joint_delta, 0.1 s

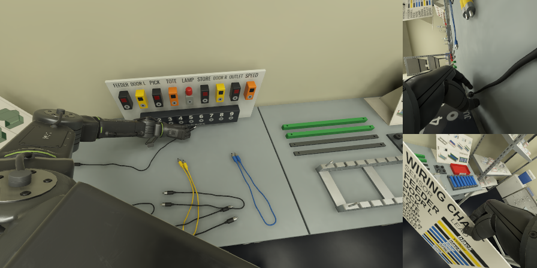R joints 41 113 -44 65 109 -71 -7, 287 -727 1273, -16 11 -98, 83 -52 -19, 0, tips 12 33 104, 17 44 105, 3 43 104, -10 40 102, -23 41 92. L joints 46 54 -92 70 9 24 -9, 539 287 861, 74 -3 -67, 2 100 -3, 14, tips 12 -21 105, 13 -58 105, 6 -37 62, -8 -34 56, -18 -33 50. Torso joints 873. Base. Head 23 54. Camera 119 26 1533, 53 23 -81, 39 -92 0

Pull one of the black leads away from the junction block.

R499500502500499499501500t499529484i498479488m501494497r501495497l500500500 L500499500498500501501500t500500500i500500500m500500500r500500500l500500499 B500500500
